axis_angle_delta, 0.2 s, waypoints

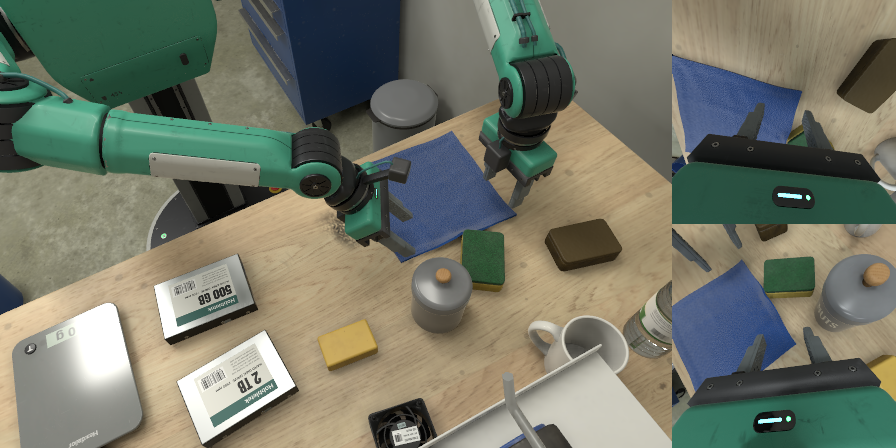R 677 266 970, 28 52 -81, 89 -46 1, 56. L 677 453 967, -1 0 -100, 100 2 -1, 56. Camera 1023 38 1614, -53 18 -83, 44 89 -9

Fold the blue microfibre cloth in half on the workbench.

right position: 0.0 -0.1 0.0; rotation: -0.20 -0.61 0.76 0.1
left position: 0.6 0.6 -0.1; rotation: 0.02 -0.03 -1.00 4.7
